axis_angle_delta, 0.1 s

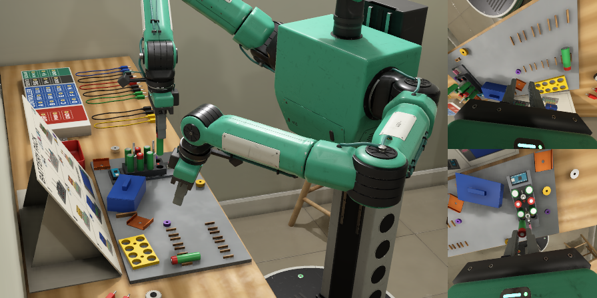R 480 -209 991, 0 0 -100, -37 -93 0, 17. L 587 50 970, 6 -31 -95, 76 63 -16, 27. Camera 1294 1138 1767, -53 -71 -46, -81 59 3

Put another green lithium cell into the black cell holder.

right position: 0.0 -0.1 -2.4; rotation: 0.23 -0.10 -0.97 0.2; gripper: 0.0
left position: 0.5 2.4 -0.5; rotation: 0.49 0.20 0.85 8.9
